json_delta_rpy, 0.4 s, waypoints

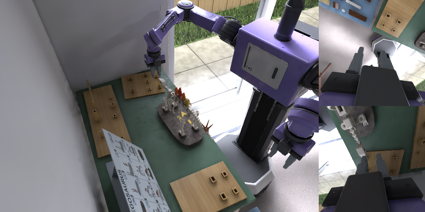R 433 -394 1015, 0 1 -100, 96 -29 -1, 23. L 459 319 1150, 0 0 -100, 0 -100 0, 40. Base. Camera 967 418 1822, -38 -56 -74, -80 59 -4

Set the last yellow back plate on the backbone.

{"right": {"position": {"x": -76.3, "y": -95.0, "z": -110.8}, "rotation": {"roll": -0.6, "pitch": 0.1, "yaw": -6.5}}, "left": {"position": {"x": -0.2, "y": 0.0, "z": 0.1}, "rotation": {"roll": 0.1, "pitch": 0.0, "yaw": 0.0}}}
